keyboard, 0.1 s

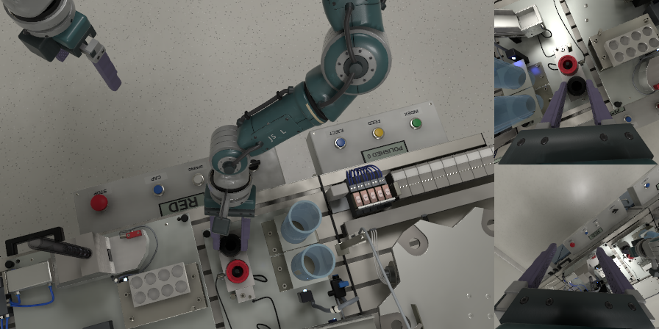R -226 622 304, 0 100 0, 87 0 -50, 80. L -30 869 81, -2 86 -51, -100 0 5, 38. Camera 1733, 0 97 25, 100 0 0

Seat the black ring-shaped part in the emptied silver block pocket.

L> x9
